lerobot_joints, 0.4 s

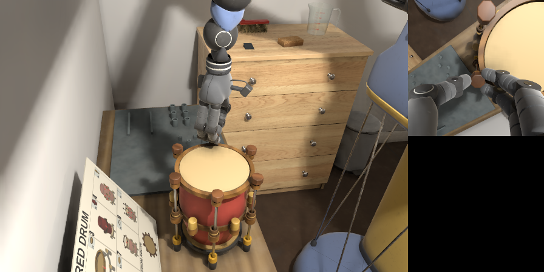R joints 110 24 -111 111 -71 12 125, 695 -34 272, 1 0 -100, 63 78 1, 16, tips 0 -20 175, 15 18 177, -15 19 177. Torso joints 743. Base. Camera 889 672 782, -19 -79 -58, -98 21 3
{"j1.pos": 109.9, "j2.pos": 23.5, "j3.pos": -111.3, "j4.pos": 110.8, "j5.pos": -71.3, "j6.pos": 11.8, "j7.pos": 124.6, "grip.pos": 11, "thumb_x.pos": 0.0, "thumb_y.pos": -19.8, "thumb_z.pos": 175.5, "index_x.pos": 15.2, "index_y.pos": 18.5, "index_z.pos": 176.6, "middle_x.pos": -15.2, "middle_y.pos": 19.2, "middle_z.pos": 177.5, "t1.pos": 742.9, "forward.pos": 0.0, "left.pos": 0.0, "turn_left.pos": 0.0}

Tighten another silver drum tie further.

{"j1.pos": 110.3, "j2.pos": 23.3, "j3.pos": -111.8, "j4.pos": 110.7, "j5.pos": -70.8, "j6.pos": 12.0, "j7.pos": 130.4, "grip.pos": 11, "thumb_x.pos": 0.0, "thumb_y.pos": -21.4, "thumb_z.pos": 175.4, "index_x.pos": 15.2, "index_y.pos": 18.8, "index_z.pos": 176.8, "middle_x.pos": -15.2, "middle_y.pos": 20.2, "middle_z.pos": 177.4, "t1.pos": 742.2, "forward.pos": 0.0, "left.pos": -0.1, "turn_left.pos": 0.0}
